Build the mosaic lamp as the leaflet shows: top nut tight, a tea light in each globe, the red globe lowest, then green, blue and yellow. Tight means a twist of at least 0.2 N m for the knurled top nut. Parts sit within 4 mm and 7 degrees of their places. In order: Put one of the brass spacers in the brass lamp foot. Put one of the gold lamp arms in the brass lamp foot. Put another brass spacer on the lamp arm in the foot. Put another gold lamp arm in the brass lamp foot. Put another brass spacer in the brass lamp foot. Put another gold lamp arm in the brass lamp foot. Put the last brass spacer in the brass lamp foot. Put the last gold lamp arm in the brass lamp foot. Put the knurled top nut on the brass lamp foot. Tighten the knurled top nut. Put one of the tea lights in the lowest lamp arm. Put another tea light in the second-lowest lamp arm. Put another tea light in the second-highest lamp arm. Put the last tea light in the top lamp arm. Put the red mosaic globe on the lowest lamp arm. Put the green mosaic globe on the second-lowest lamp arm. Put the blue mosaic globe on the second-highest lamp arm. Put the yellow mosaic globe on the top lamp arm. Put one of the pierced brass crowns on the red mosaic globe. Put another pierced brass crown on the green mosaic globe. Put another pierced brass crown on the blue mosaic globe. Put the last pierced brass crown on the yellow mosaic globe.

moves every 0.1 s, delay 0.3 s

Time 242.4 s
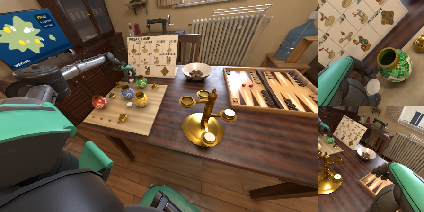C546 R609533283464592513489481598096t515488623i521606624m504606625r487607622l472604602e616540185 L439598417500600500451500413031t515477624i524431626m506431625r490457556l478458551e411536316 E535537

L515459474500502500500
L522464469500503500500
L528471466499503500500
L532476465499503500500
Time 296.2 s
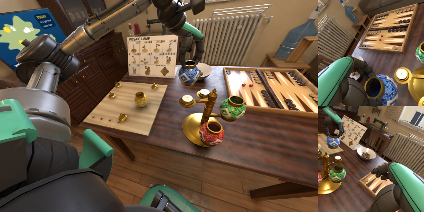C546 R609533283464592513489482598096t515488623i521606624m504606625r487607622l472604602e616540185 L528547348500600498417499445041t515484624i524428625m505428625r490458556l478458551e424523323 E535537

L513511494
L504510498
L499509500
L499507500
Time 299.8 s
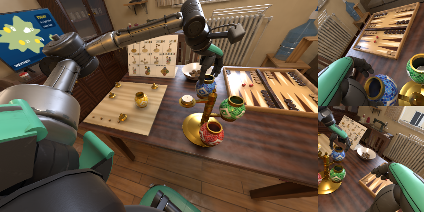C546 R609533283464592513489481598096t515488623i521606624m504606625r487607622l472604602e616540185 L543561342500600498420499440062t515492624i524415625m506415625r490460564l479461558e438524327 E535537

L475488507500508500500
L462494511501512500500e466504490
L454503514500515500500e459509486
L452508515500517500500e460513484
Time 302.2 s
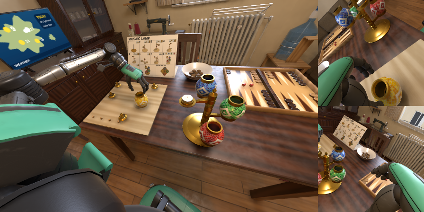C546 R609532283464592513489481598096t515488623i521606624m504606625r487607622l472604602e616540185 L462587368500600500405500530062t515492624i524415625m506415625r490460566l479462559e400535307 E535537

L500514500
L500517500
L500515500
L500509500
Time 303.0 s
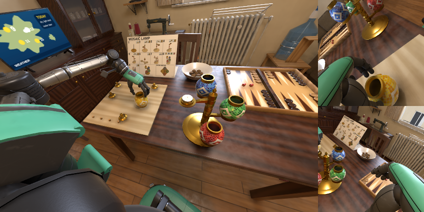C546 R609532283464592513489481598096t515488623i521606624m504606625r487607622l472604602e616540185 L462595368500600500405500530062t515492624i524415625m506415625r490460566l479462559e400536307 E535537

hold
Lt500495500i500505500m500505500
Lt500496500i500505500m500505500
Lt500496500i500505500m500505500
Lt500496500i500505500m500505500
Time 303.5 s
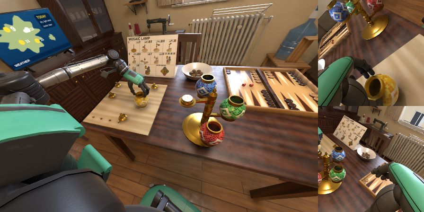C546 R609532283464592513489481598096t515488623i521606624m504606625r487607622l472604602e616540185 L462595368500600500405500530053t515488624i524420625m506419625r490460566l479462559e400536307 E535537

Lt500501500i500505500m500505500
Li499500500m500505500
Lt500495500i499502500m500501500
L500499499t501483498i499505499m500504499r500500498l500499499
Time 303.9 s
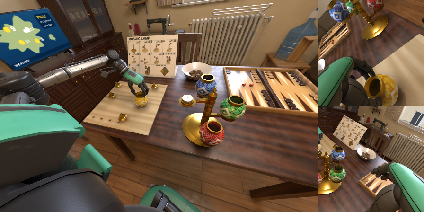C546 R609532283464592513489481598096t515488623i521606624m504606625r487607622l472604602e616540185 L462595368500600500405500530045t515485625i524425625m506425625r490460566l479462559e400536307 E535537

L500498499t501475495i499510498m500508497r500500497l501500497
L500496500t502475494i499512497m500511496r500500497l501499497
L500494500t501475494i499515497m500513496r500500497
L500491500r500500497l501499498
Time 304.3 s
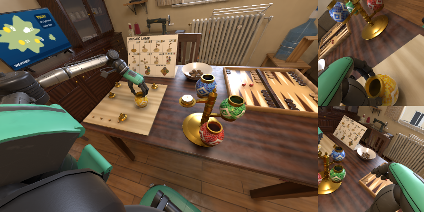C546 R609532283464592513489481598096t515488623i521606624m504606625r487607622l472604602e616540185 L462594367500600500405500530042t515483625i523426625m506426626r490460565l479461558e400536307 E535537

L499488500m499513496r500500497l500500498
L499484500t502478496i499512498m499511497r500500497l500500498
L500484500t502476494i498513497m499512496r500499497l500500498
L500487499t502475494i498514497l500499498
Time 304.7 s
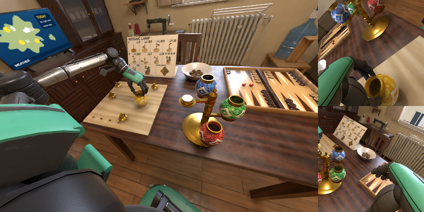C546 R609532283464592513489481598096t515488623i521606624m504606625r487607622l472604602e616540185 L462592367500600500405500530041t515483624i524426625m507427625r490460561l479460555e400535307 E535537

L500492500r500499498
L500496500l500499499
hold
Lr499499499l500499499
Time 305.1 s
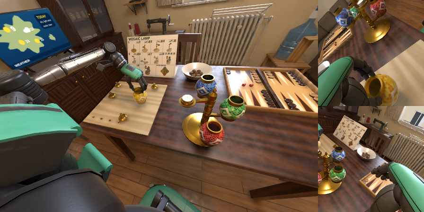C546 R609532283464592513489481598096t515488623i521606624m504606625r487607622l472604602e616540185 L462586367500600500405500530041t515483624i523426625m506427625r490459558l479460552e400535306 E535537

hold
L503494497500499500500
L508486493500497500500
L516477488500494500500
L524471482499492500500
L529468476499490500500
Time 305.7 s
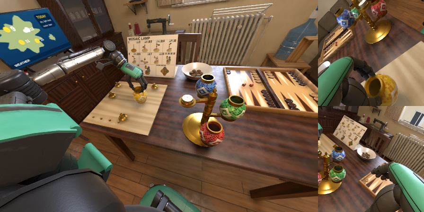C546 R609532283464592513489481598096t515488623i521606624m504606625r487607622l472604602e616540185 L463584367500600500404500529041t515483624i523426625m506427625r490458556l478458551e399534306 E535537

L532467474500488500500
L533467473500488500500
L533468473499487500500
L533469473499487499500
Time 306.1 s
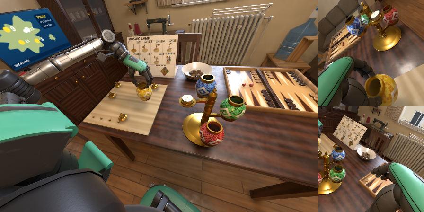C546 R609532283464592513489481598096t515488623i521606624m504606625r487607622l472604602e616540185 L473572358499600499401499516041t515483624i523426625m506427625r490458556l478458551e397533304 E535537

L534469473499487499500
L535469472499487500500
L536470472499487500500e514492515
Re500497498 L536471472500487499500e517488516
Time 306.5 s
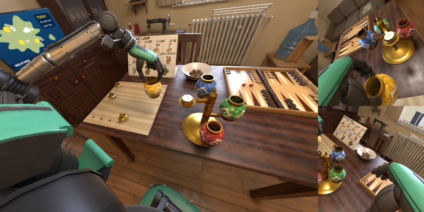C546 R609532283464592513489481598096t515488623i521606624m504606625r487607622l472604602e616540185 L488559347500600499400500497041t515483624i523426625m506427625r490458556l478458551e397532304 E535537

L536472472500487499500
L535476472499487500500
L536478472499487500500
L532485475500488499500
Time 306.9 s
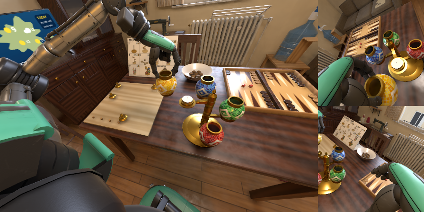C546 R609533283464592513489481598096t515488623i521606624m504606625r487607622l472604602e616540185 L503547336500600499402500478041t515483624i523426625m506427625r490458556l478458551e403529310 E535537

L524494480500491499500
L514503487499494500500
L506508495
L501510499
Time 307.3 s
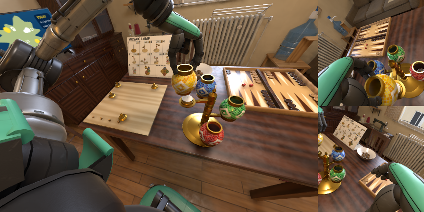C546 R609533283464592513489481598096t515488623i521606624m504606625r487607622l472604602e616540185 L517539324501600498408500461041t515483624i523426625m506427625r490458556l478458551e414524318 E535537

L499509500
L499505500
hold
L500500500
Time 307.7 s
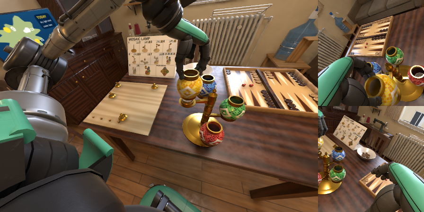C546 R609533283464592513489481598096t515488623i521606624m504606625r487607622l472604602e616540185 L520543322500600497409499458041t515483624i523426625m506427625r490458556l478458551e418523319 E535537

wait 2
L499501501
L499504501
L500508501
L500510500
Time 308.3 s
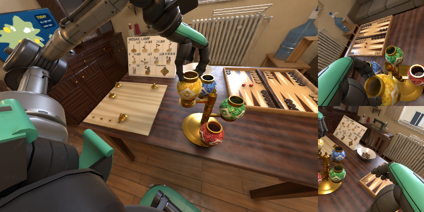C546 R609533283464592513489481598096t515488623i521606624m504606625r487607622l472604602e616540185 L520544322500600497409499458041t515483624i523426625m506427625r490458556l478458551e417524319 E535537

L500509500
L499508499
L499507499
L500506499e498499499
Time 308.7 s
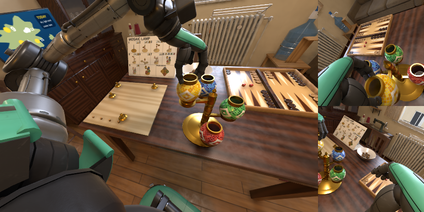C546 R609533283464592513489481598096t515488623i521606624m504606625r487607622l472604602e616540185 L520547323500600497409499458041t515483624i523426625m506427625r490458556l478458551e416525319 E535537

L500504500e499498499
hold
hold
hold
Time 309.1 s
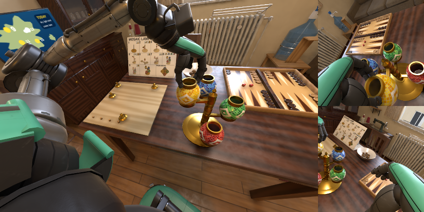C546 R609533283464592513489481598096t515488623i521606624m504606625r487607622l472604602e616540185 L519550322500600497409499458041t515483624i523426625m506427625r490458556l478458551e415526319 E535537

Lt501487498i499507499m500506499
Lt499500500i500501500m500501500
Lt500501500i500499500m500499500
Lt500501500i500498500m500498500
Lt500501500i500498500m500498500
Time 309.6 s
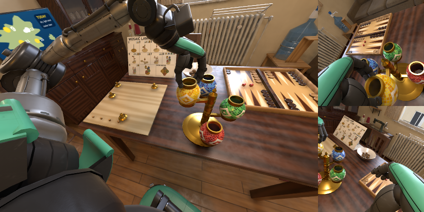C546 R609532283464592513489481598096t515488623i521606624m504606625r487607622l472604602e616540185 L519550322501600498409500458042t515483624i523426625m506427625r490458556l478458551e415525318 E535537

Lt500502500i500497500m500497500
Lt500507500i500492500m500492500r500500503l500501503
Li500491500m500491500r500501504
Lt500504500i500494500r501503504l501502506
Lr500501505l501501503
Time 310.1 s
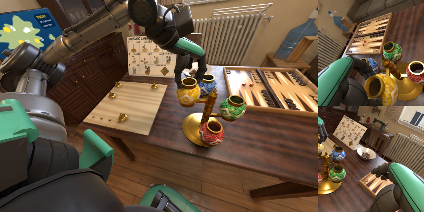C546 R609532283464592513489481598096t515488623i521606624m504606625r487607622l472604602e616540185 L519551322500600497409499458049t515487625i524422626m506423625r490458556l478458551e415525318 E535537

Lr500500504l500500503
Lm501499500r500499503l500500502
L500497500r500500502
L500491500r500500502
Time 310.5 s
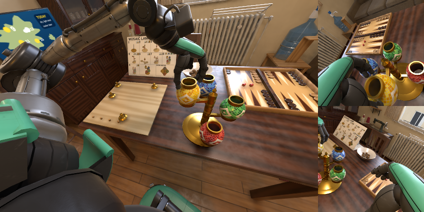C546 R609532283464592513489481598096t515488623i521606624m504606625r487607622l472604602e616540185 L519551322500600497409499458062t515492625i524415626m506415625r490460563l478460557e415525318 E535537

L498488504l501500501
L494490512
L489498524l500501501
L484507535
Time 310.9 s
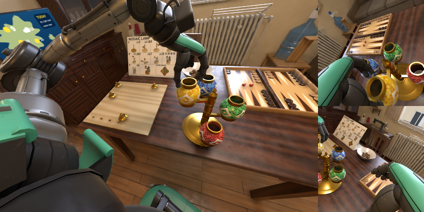C546 R609532283464592513489481598096t515488623i521606624m504606625r487607622l472604602e616540185 L519548322500600497409499458062t515492625i524415626m507415625r490460565l478460558e415525318 E535537

L481515542501500500500
L479520545
L480522545
L480523544
